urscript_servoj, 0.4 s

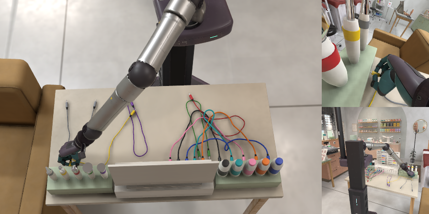R joints 41 98 -30 50 -28 3 111, 433 -593 829, 35 -10 -93, -27 -96 0, 0, tips 17 36 106, 19 56 108, 7 46 62, -10 43 56, -22 42 51. Torso joints 906. Base. Camera 1097 -319 2581, -44 8 -90, 22 98 -1
servoj([0.7233, 1.7023, -0.5263, 0.8663, -0.4802, 0.0463, 1.9381])
rq_move(255)
set_thumb([0.017, 0.036, 0.106])
set_index([0.019, 0.056, 0.108])
set_middle([0.007, 0.046, 0.062])
set_ring([-0.010, 0.043, 0.056])
set_little([-0.022, 0.042, 0.051])
set_torso([0.906])
set_base([0.000, 0.000, 0.0000])

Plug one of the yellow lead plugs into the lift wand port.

servoj([0.7293, 1.7059, -0.5025, 0.8248, -0.4842, 0.0810, 1.9242])
set_thumb([0.020, 0.055, 0.094])
set_index([0.023, 0.038, 0.095])
set_ring([-0.010, 0.044, 0.056])
set_base([0.000, 0.000, -0.0006])
